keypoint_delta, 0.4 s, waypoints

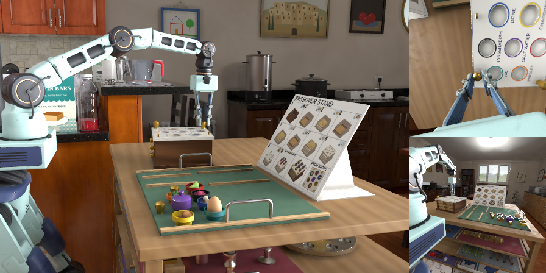R -5 228 1668, -1 100 1, -92 -1 -39, 23. Base. Camera 376, 0 17 98, 100 -1 0

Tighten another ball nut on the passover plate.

R503499498481499475524500525 B500500500
